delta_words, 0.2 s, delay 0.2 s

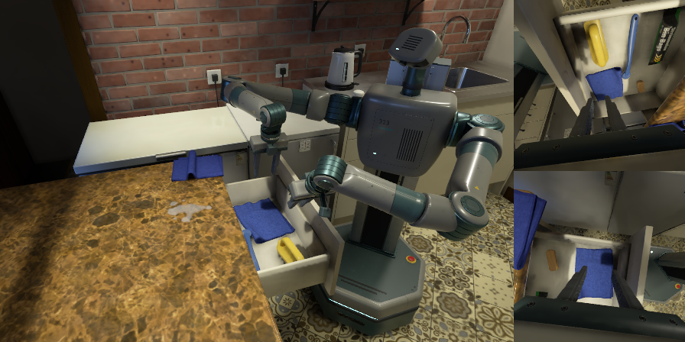R 23 647 983, -9 98 19, 96 4 29, 58. L 120 635 779, -22 82 54, -95 -5 -30, 27. Camera 859, -1 55 84, 100 1 0

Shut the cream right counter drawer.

R left 10 up 73 away 22 tipnear 3 tipright 3 open 6 L right 64 up 16 away 4 tipnear 19 ccw 3 tipleft 3 close 19
